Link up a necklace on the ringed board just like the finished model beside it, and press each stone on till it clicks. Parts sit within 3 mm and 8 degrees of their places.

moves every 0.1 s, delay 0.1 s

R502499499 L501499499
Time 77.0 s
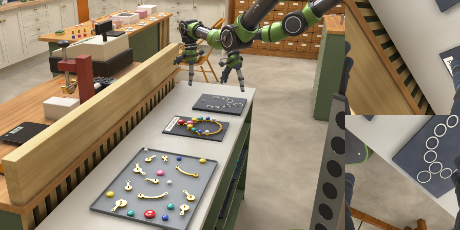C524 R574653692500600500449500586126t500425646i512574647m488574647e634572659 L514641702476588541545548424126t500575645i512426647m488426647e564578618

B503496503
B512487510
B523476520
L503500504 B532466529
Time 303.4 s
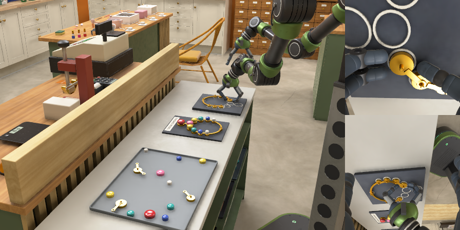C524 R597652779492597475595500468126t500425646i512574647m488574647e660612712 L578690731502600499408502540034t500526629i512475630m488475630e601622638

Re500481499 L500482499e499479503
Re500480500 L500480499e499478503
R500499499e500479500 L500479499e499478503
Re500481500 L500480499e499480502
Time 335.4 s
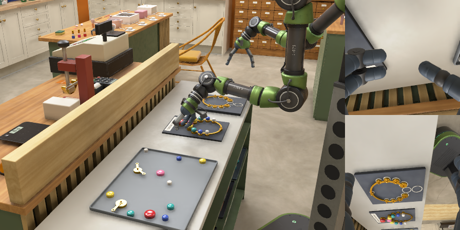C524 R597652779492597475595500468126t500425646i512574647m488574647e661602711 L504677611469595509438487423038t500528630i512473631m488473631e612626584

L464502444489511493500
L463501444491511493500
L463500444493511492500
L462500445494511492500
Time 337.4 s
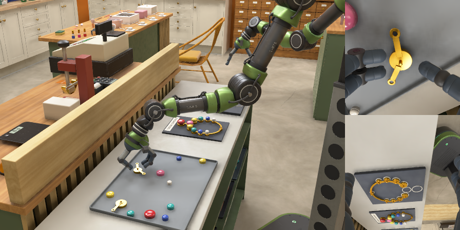C524 R597652778492597475595500468126t500425646i512574647m488574647e661602711 L468688556500600500410500457038t500528630i512473631m488473631e568618579

hold
hold
L502498501
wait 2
L501499501
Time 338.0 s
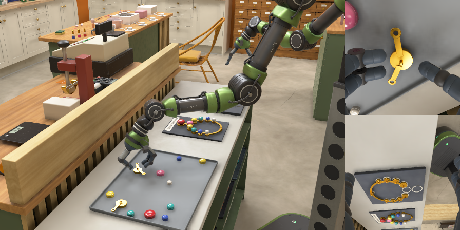C524 R597652778492597475595500468126t500425646i512574647m488574647e661602711 L468688556500600500410500457038t500528630i512473631m488473631e568618580

hold
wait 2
L501500500
L500502501
L499503503
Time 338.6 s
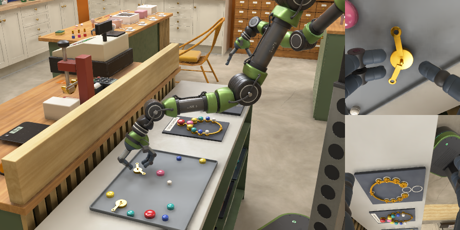C524 R597652778492597475595500468126t500425646i512574647m488574647e661602711 L468689556500600500410500457038t500528630i512473631m488473631e568618580

L499504503
L500505503
L500506501
L501506500
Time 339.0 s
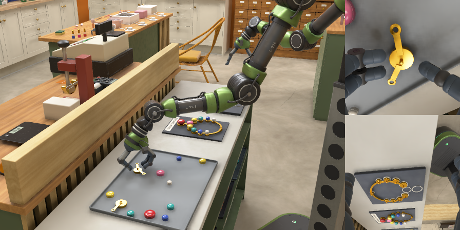C524 R597652778492597475595500468126t500425646i512574647m488574647e661602711 L467691557500600500410500457038t500528630i512473631m488473631e567618580

L501505500
L501504500
L501503500
L501503499
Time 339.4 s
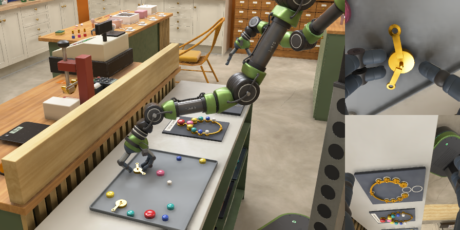C524 R597652778492597475595500468126t500425646i512574647m488574647e661602711 L467693557500600500410500457038t500528630i512473631m488473631e566618580

L501502499
L501501499
hold
L501501499t500501500
hold
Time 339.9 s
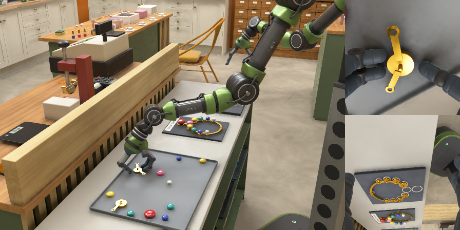C524 R597652778492597475595500468126t500425646i512574647m488574647e661602711 L467694557500600500410500457037t500528629i512473631m488473631e566617580

L502502499
L502502500
L501499500
Lt500502501
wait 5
L502500499
Li500501500m500501500
Lt500495500i500505500m500505500
L502500500t500495500
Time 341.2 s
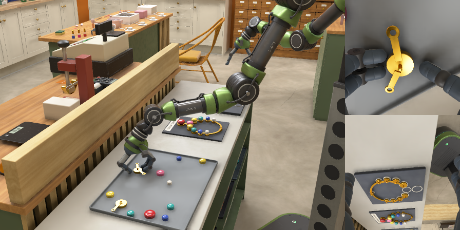C524 R597652778492597475595500468126t500425646i512574647m488574647e661602711 L467694557500600500410500457038t500529629i512473631m488473631e566617580

Li500505500m500505500
Lt500495500i500505500m500505500
Lt500495500i500505500m500505500
Lt500500501i500505500m500505500
Lt500499499i500501499m500501499
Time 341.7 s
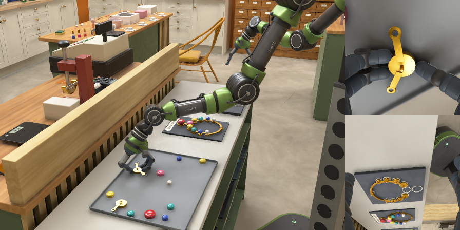C524 R597652778492597475595500468126t500425646i512574647m488574647e661602711 L467694557500600500410500457026t500523630i512480632m488480632e566617580

Lt500497498i500502498m500502498
hold
Lt500495499i500503499m500503499
Lt500496499
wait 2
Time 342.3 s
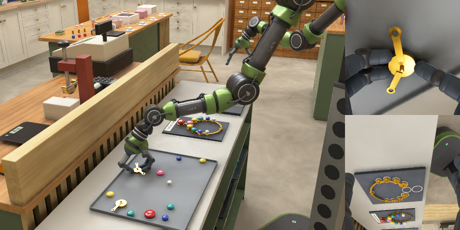C524 R597652778492597475595500468126t500425646i512574647m488574647e661602711 L467694557500600500410500457026t500523629i512480631m488480631e566617580

L501498500
L501497500
L501494500
L501491500
L501489500
L501488500
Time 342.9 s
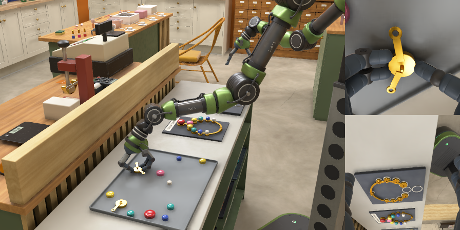C524 R597652778492597475595500468126t500425646i512574647m488574647e661602711 L467692557500600500410500457026t500523629i512480631m488480631e567618580

L501489500
L500490499
L501492499
L501494499
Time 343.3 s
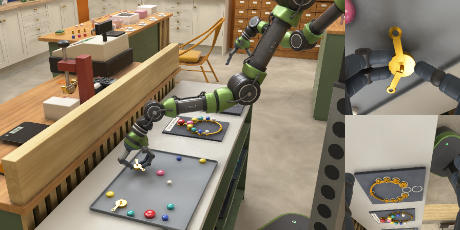C524 R597652778492597475595500468126t500425646i512574647m488574647e661602711 L467689557500600500410500457026t500523629i512480631m488480631e567618580

L502496499
hold
hold
hold
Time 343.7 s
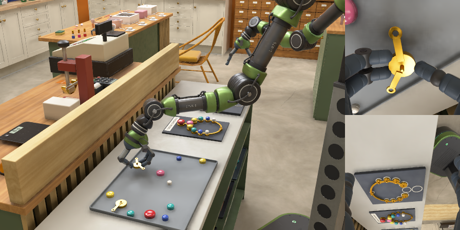C524 R597652778492597475595500468126t500425646i512574647m488574647e661602711 L467688557500600500410500457026t500523629i512480631m488480631e567618580

L501498501
L502497502
L504494504500499500500
L507491508500497500500
L511487514500496501500
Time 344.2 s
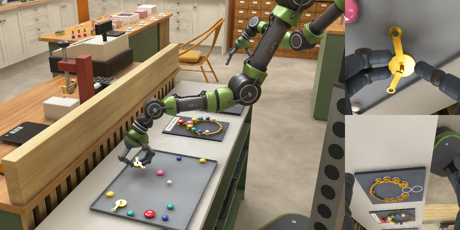C524 R597652778492597475595500468126t500425646i512574647m488574647e661602711 L468686558500600500410500456026t500523629i512480631m488480631e568619580

L514485521500494501500
L516485528500492502500
L518488535500489502500
L520492540500487502500
